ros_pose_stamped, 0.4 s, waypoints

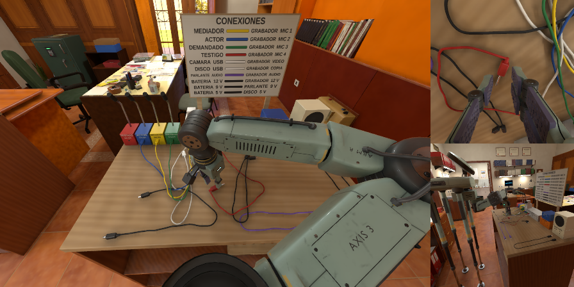R 554 5 61, 15 -14 -98, 67 74 0, 28. Base. Head 0 41. Camera 240 0 504, 75 0 -66, 0 -100 0
pose: {position: {x: 0.5543, y: 0.0049, z: 0.0607}, orientation: {x: 0.359, y: 0.927, z: -0.039, w: 0.099}}
gripper: {position: 0.0276}
base: {forward: 0.0000, left: 0.0000, turn_left: 0.000}
head: {pan: 0.001, tilt: 0.719}

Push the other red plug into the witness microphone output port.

pose: {position: {x: 0.5515, y: 0.0147, z: 0.0579}, orientation: {x: 0.485, y: 0.868, z: -0.052, w: 0.092}}
